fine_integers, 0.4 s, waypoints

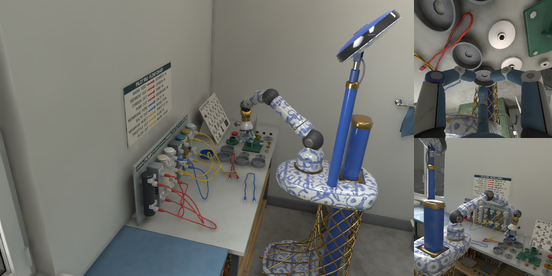R 462 -321 130, -13 16 -98, -85 -53 2, 29, tips 0 -22 132, 19 11 133, -19 11 133. Base. Camera 175 1807 1158, 23 -87 -43, -96 -27 2
46160,-32063,12990,-26656,14836,2890,2862,0,-2222,13229,1949,1132,13291,-1918,1114,13273,0,0,0

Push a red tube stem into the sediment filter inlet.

41445,-17399,11463,-26658,14829,2889,2902,0,-2305,13303,1967,1150,13282,-1987,1145,13270,0,-21,0
